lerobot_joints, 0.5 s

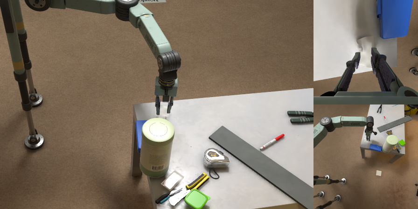R joints 14 90 92 66 90 88 24, 671 -466 508, 1 0 -100, -97 23 -1, 29. Torso joints 348. Camera 310 -1668 1800, 19 68 -71, 98 -19 7
{"j1.pos": 13.6, "j2.pos": 89.9, "j3.pos": 91.9, "j4.pos": 65.5, "j5.pos": 89.6, "j6.pos": 88.2, "j7.pos": 24.2, "grip.pos": 24, "t1.pos": 347.8}

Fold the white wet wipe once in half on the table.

{"j1.pos": 16.1, "j2.pos": 90.0, "j3.pos": 91.8, "j4.pos": 61.8, "j5.pos": 89.3, "j6.pos": 88.4, "j7.pos": 46.4, "grip.pos": 34, "t1.pos": 347.9}
